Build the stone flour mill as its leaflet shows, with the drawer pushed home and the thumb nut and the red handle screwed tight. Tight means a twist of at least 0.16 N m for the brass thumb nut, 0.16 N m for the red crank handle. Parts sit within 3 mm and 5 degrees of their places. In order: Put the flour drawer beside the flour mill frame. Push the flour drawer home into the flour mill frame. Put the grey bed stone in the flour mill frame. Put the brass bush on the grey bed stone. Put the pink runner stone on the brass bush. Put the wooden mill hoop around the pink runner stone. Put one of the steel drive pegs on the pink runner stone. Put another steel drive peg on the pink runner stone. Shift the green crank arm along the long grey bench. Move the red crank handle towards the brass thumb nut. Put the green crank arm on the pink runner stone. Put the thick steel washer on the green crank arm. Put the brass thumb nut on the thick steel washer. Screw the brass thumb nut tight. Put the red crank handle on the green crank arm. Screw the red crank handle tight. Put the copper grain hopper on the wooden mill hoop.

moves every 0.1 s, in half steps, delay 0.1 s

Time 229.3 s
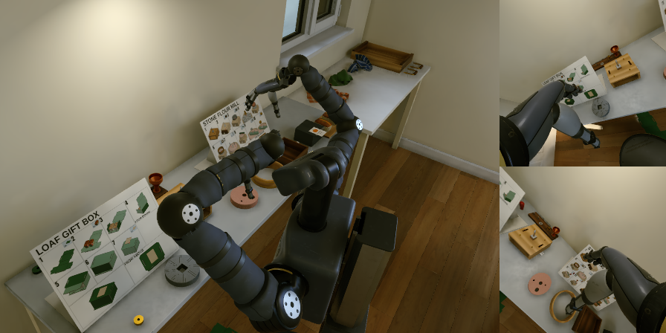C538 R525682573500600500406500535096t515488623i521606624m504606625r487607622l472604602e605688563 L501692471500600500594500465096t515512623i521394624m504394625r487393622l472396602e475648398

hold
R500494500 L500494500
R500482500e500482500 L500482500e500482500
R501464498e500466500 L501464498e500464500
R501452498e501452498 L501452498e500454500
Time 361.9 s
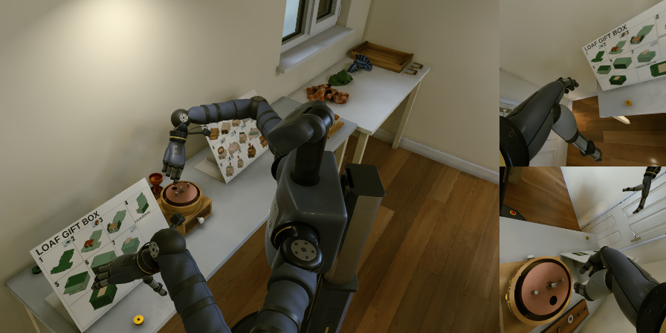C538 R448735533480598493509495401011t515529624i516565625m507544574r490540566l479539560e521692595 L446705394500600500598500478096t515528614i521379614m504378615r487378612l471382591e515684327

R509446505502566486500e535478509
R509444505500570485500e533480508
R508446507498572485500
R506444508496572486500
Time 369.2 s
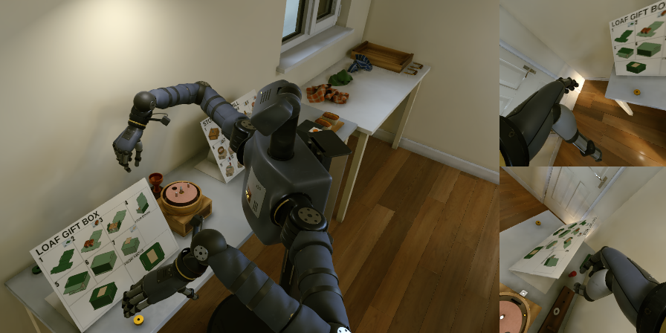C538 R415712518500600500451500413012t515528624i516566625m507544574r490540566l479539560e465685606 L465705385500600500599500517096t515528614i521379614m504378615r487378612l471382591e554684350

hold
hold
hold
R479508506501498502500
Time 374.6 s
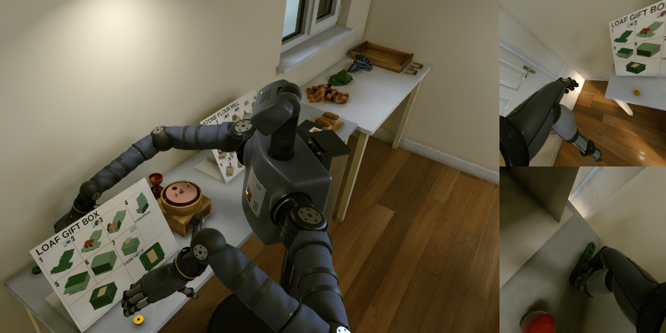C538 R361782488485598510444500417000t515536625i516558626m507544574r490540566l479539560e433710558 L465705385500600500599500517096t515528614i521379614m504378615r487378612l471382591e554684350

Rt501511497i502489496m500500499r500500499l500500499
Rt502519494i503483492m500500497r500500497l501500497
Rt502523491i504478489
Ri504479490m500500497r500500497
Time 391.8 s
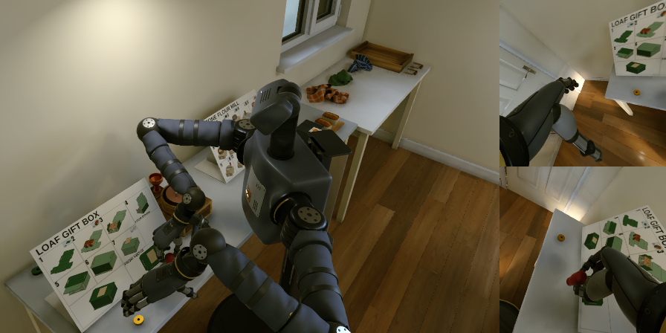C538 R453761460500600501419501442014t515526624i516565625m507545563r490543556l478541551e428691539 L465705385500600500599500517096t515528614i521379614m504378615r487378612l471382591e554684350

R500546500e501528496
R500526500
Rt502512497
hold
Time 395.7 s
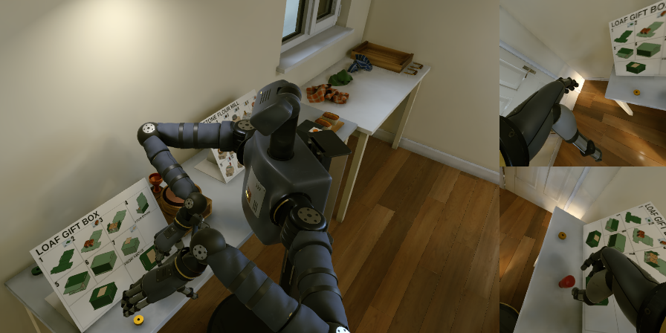C538 R453760461499600500418499443026t515518624i515575625m506544574r490541566l479540559e428691539 L464705385500600500599500517096t515528614i521379614m504378615r487378612l471382591e554684350

R485398508500498500500t500504500i500496500e506426529
R479388513500494500500t500507500i500493500e511424547
R471386518500492500500t500504500i500496500r500500499e516426563
R460388528501488498500i500498500r500499500
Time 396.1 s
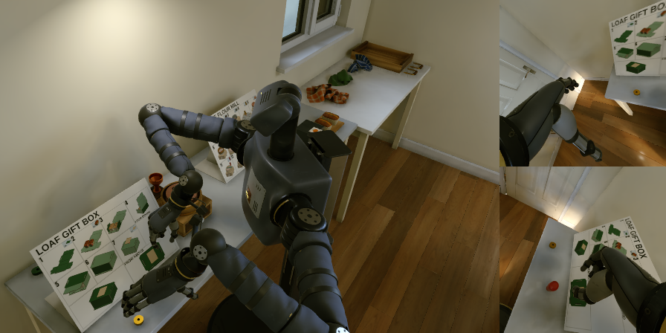C538 R449740463498600500420498440020t515523624i515571625m506544574r490541566l479540559e429679545 L465705385500600500599500517096t515528614i521379614m504378615r487378612l471382591e554684350

R452392533501484498500t500503500i500495500
R442398541501480498500i500495500
R432408546501480498500
R420426551500480500500t500501500i499500500
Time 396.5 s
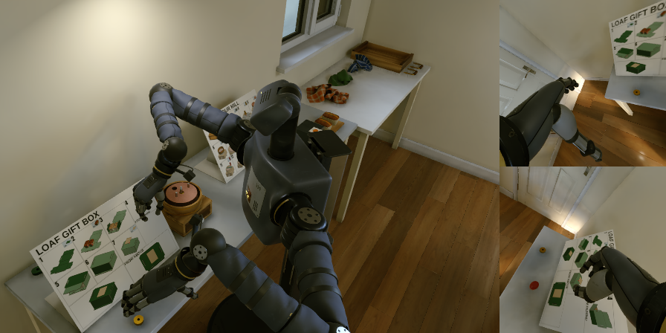C538 R438718470499600500427499431015t515525624i516566625m506544574r490540566l479540559e435669564 L465705385500600500599500517096t515528614i521379614m504378615r487378612l471382591e554684350

R412446557500480500500t500504499i500495499r500501499
R404468561500480500500t500502500i500499500r500501500e531518564
R401484564500482500500t500502500i500496499
R398494565502484501500t500506499i501493498m500500498r500500498l500500498
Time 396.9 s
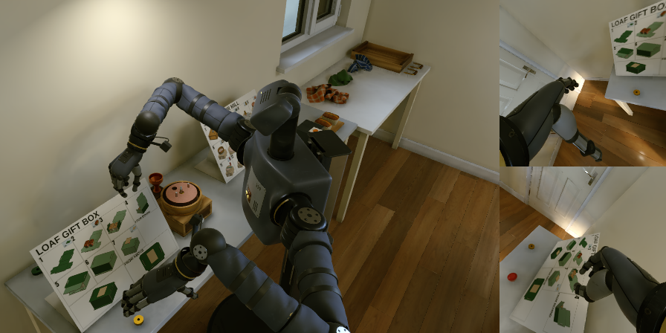C538 R417707484500600500439500421011t515528624i515564625m506544574r490540566l479540559e444672583 L465705385500600500599500517096t515528614i521379614m504378615r487378612l471382591e554684350

R398500565502484501500t500499500i500499500m500500501r500499500l500499500
R398510561500484500500t500499501i500504501m500500501
R401522558499486502500r500500501
R413548545501488502500i499503501l500500501e498520501
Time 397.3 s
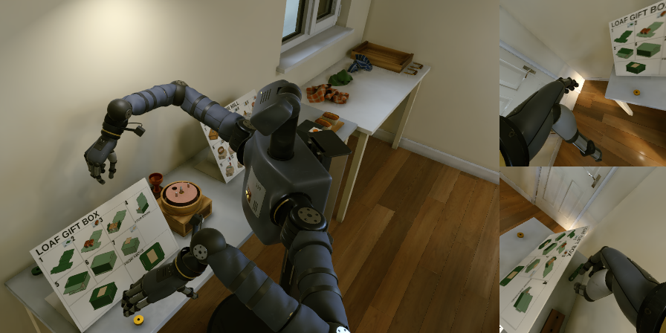C538 R395709498500600500448500414011t515528624i516564625m506544574r490540566l479539559e445678586 L465705385500600500599500517096t515528614i521379614m504378615r487378612l471382591e554684350

R429572528501492502500
R447590509500496500500
R463602497500498500500
R471606491
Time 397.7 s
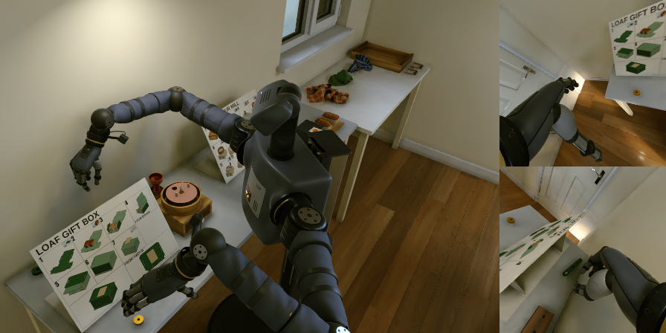C538 R383727501501600500452500412012t515528625i515565626m506544575r490540566l478539560e443684584 L465705385500600500599500517096t515528614i521379614m504378615r487378612l471382591e554684350

R474606490e488534484
R474600484e482530471
R471592479
R471580472
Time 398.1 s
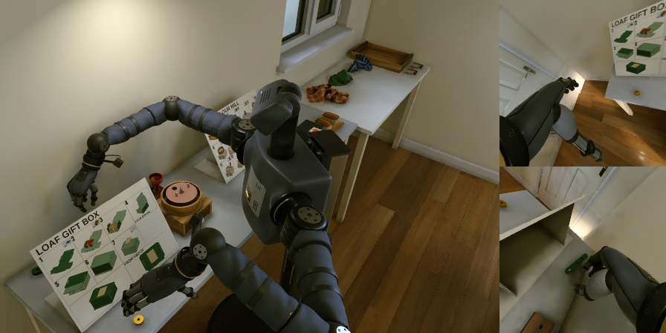C538 R378746498500600500452500412012t515528625i515565626m506544574r490540566l478539560e440690581 L465705385500600500599500517096t515528614i521379614m504378615r487378612l471382591e554684350

R472570468
R471562464499502502500
R470560462
R468558461
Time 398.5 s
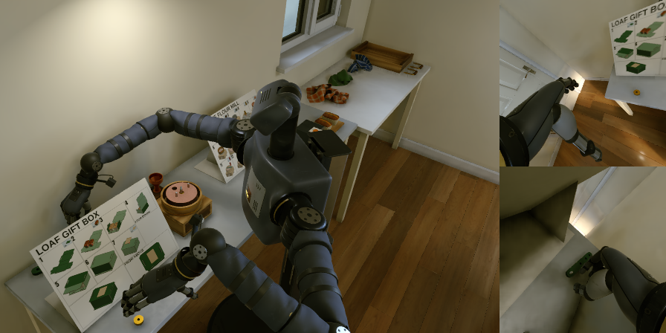C538 R370763490500600500452500413012t515528625i515565626m506544574r490540566l478539560e435699568 L465705385500600500599500517096t515528614i521379614m504378615r487378612l471382591e554684350

R468556461
R475546467500502500500
R482534476e493514460
R490518486
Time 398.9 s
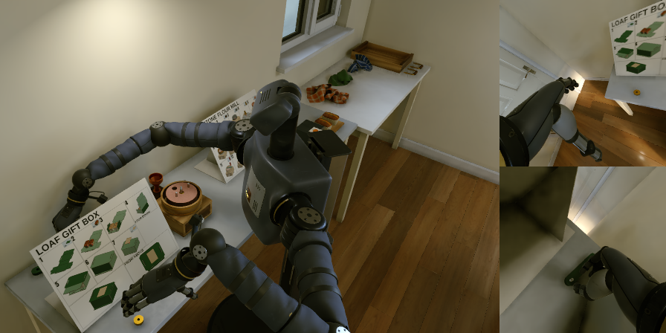C538 R365772484501600500451500413012t515528625i515565626m506544574r490540566l478539560e432705559 L464705385500600500599500517096t515528614i521379614m504378615r487378612l471382591e554684350

hold
hold
hold
hold
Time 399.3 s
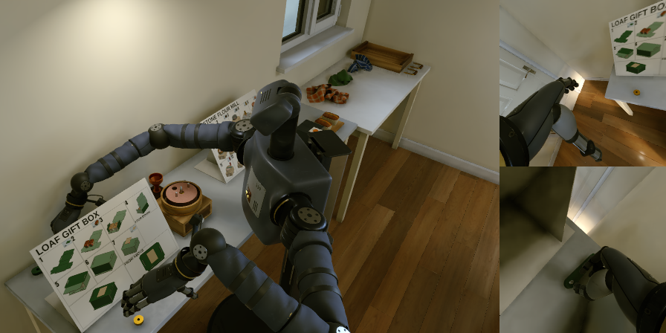C538 R364774483500600500451500413012t515528625i515565626m506544574r490540566l478539560e432705555 L465705385500600500599500517096t515528614i521379614m504378615r487378612l471382591e554684350

R500514500
R501528502499502502500
R501532502
R501528502
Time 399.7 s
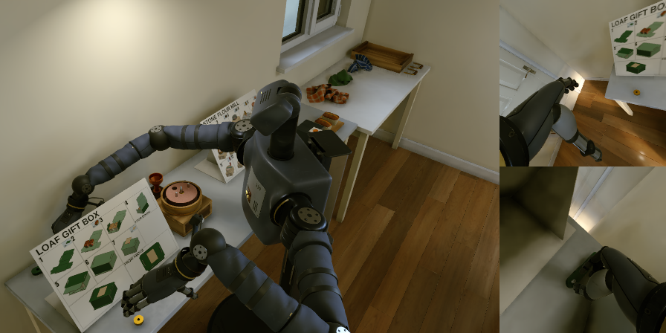C538 R364778483499600500450500413012t515528625i515565626m506544574r490540566l478539560e432708555 L465705385500600500599500517096t515528614i521379614m504378615r487378612l471382591e554684350

R500524500
R499520502
hold
hold
